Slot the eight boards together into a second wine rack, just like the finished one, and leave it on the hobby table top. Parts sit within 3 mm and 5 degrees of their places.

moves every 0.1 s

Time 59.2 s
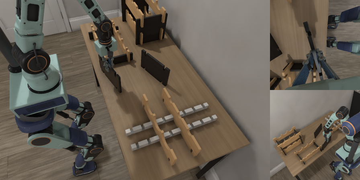C554 R462696432499600498419498441011e424550408

hold
Re503500495
hold
R500497500e502498492
R499490500e494495491
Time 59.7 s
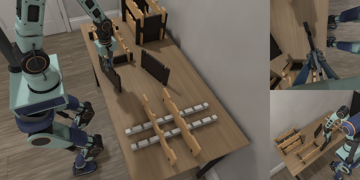C554 R462695432500600498419498442011e425549406

R500480500
R500468501
R500459501
R500452500
R500450502
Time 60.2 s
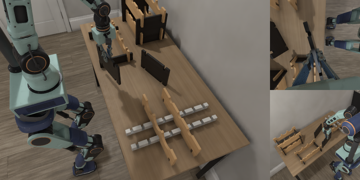C554 R461674433500600498419499441011e412544396

R499452511500499500500
R496460523500497500500
R494474538500491500500
R492486549500485500500
R492493552500482501500
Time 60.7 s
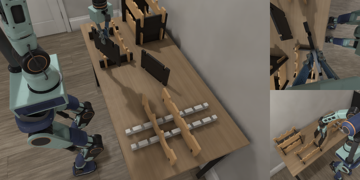C554 R458659451500600497430498429011e406543394

R492496550501481500500
R492498547501481500500
R491498546501481500500
R490498548501481500500
R489498549501481500500
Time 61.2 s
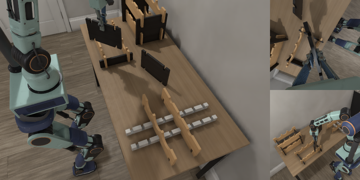C554 R452658477501600497459498409011e413546407

R490499549501481500500
R491500549501481500500
R491501548501481500500
R491501548501481500500
R492501548501481500500
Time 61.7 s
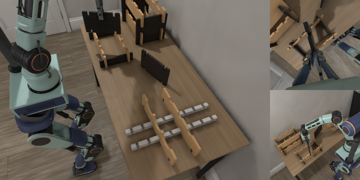C554 R446658503501600497494497400011e420554423

R493501547501481500500
R492503547501481500500
R491506547501482500500
R491506548501482500500
R491506546501484500500
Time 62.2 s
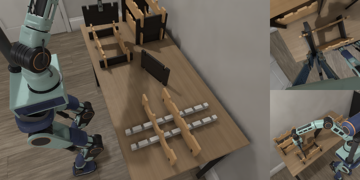C554 R441661529501600498529497404011e424569442

R492508539501490500500
R494510531502494500500
R497510519
R498508509
hold
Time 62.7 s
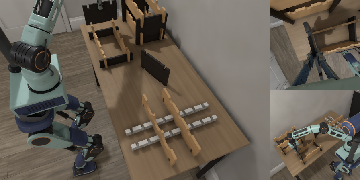C554 R438666540501600499536499407011e424582453

R499500500500500500500
hold
R500499500
R501502500
R501511500499500499500
R501518499
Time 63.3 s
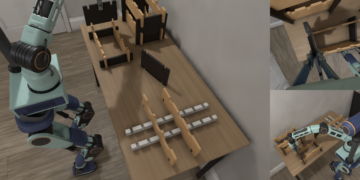C554 R438668541502600498536498407011e424583454

R500518500
R501512499
R500506500
R500501500
hold
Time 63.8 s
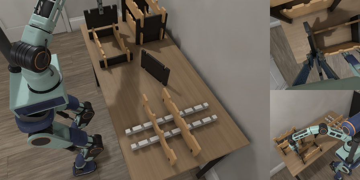C554 R438674541502600498536497407011e424584455

hold
R500500499
R501502499
R501507499
R500512499
R499513500
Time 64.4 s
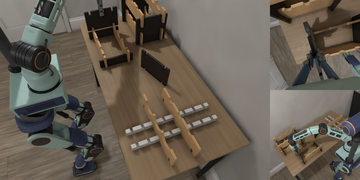C554 R438678540502600499536498407011e424585455

R500511500
R500506500
hold
hold
R500500499500499499527
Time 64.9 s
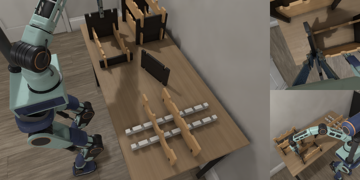C554 R438680540502600498536498407011e425586456

hold
R500500500500500500500
hold
hold
hold
R500499500
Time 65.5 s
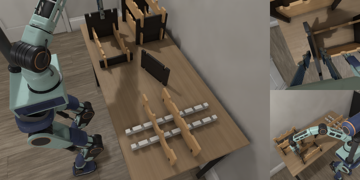C554 R438680540503600498537497407038e424586456

R499492500
R499482500
R499469501
R502461499
R512464488500502500500
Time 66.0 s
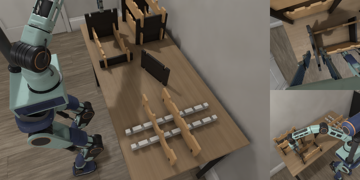C554 R439666540503600499536498407038e423582454

R524473474500504500500
R532485465500508500500
R534493462499513500500
R535498459499516501500
R535500459500516501500
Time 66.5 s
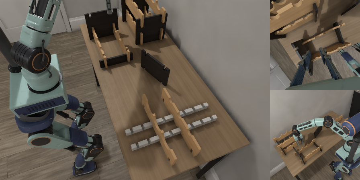C554 R457661520502600498516498401038e428570440

R535502460500516500500
R535503460499517500500
R535503459499517500500e510490478
R534502460500516500500
R535503460500516500500
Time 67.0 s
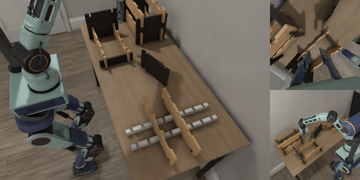C554 R477662499501600498485499401038e433563428

R535506461500517500500
R536507461500517500500
R537507459499517500500
R536507459499517500500
R535508461500516500500
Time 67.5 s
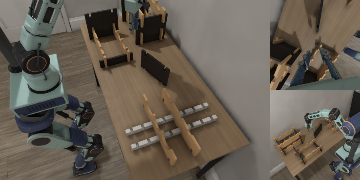C554 R497666478500600498455498411038e439561420

R535509459500516500500
R533509460500516500500
R534510460500517500500
R534510462500516499500
R533512462500513499500
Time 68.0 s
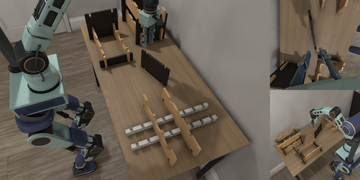C554 R516671456500600498431498428038e446564415

R530513465500510500500
R523514473500506500500
R517516480499503499500
R509514490
R504512497
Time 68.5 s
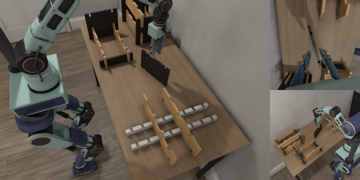C554 R526679445499600498425498434038e454569412

R501507500500500500500
hold
hold
hold
R499507499
R498515498
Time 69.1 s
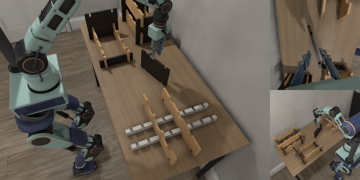C554 R526681445499600498425498434038e455570412

R499522498
R500526498
R500525499
R499521500
R499515500
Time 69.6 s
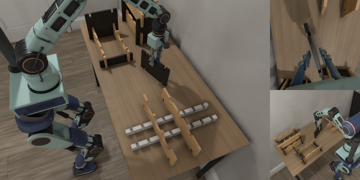C554 R526693445499600498425498434038e458574414

R500510500
R500504499
hold
R500500500
hold
R500500500500500500462
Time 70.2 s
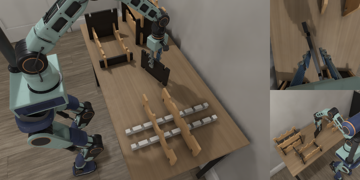C554 R525696444499600498425498434038e459575414

R500500500
hold
hold
hold
hold
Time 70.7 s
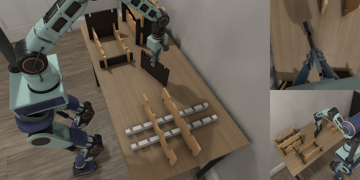C554 R525696444499600498425498434012e459575414

R500498500
R500492500
R500483500e495492494
R499471501
R498461501
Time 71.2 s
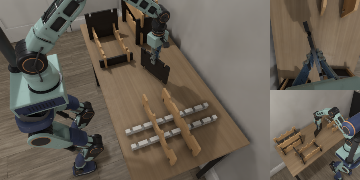C554 R525689444499600498425498434011e457572412

R493453504500499500500
R487449506500497500500
R480455508500491500500
R475462511500485500500
R472472513500482500500
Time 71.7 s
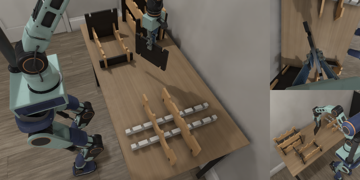C554 R517666448500600498434499425011e445560409

R471480513500481501500
R472487512500481501500
R473490513500482501500
R471493514500481500500
R471496513500481500500
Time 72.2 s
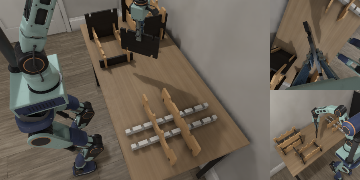C554 R501659455501600498464499407011e435554406

R472498513500481501500
R474498513500481501500
R474500514500481501500
R473501513500481500500
R472502512500481500500
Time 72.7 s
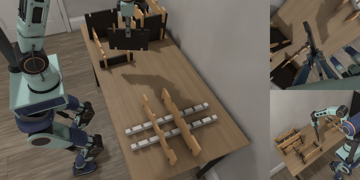C554 R486659462501600499500499400011e429551405

R470503512500481500500
R472503512500482500500
R473504513500483501500
R476508513500486501500
R478511511500490500500
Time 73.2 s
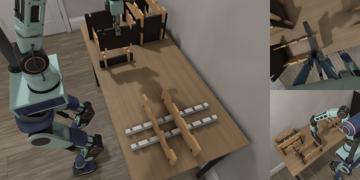C554 R470661469501600499532499405011e424549406

R484512507500495500500
R491510504
R497506501500500501500
hold
hold
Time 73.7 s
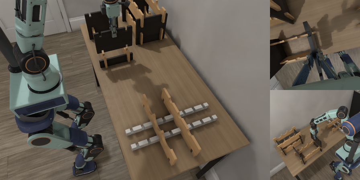C554 R465666471501600499536498407011e424550407

hold
R501505500500500499500
R501512501499500498500
R501516500
R501515500
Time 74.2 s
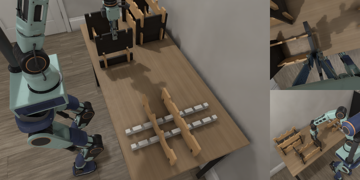C554 R466671471503600498536497407011e426551409

R500512500
R500508500
R500504500
hold
hold
hold
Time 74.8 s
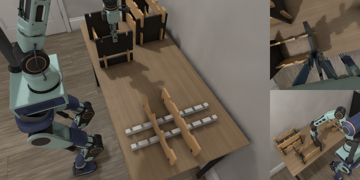C554 R466675471503600498536497407011e428552411

R500501500
R500503500
R500508499
R500512499
R500513500
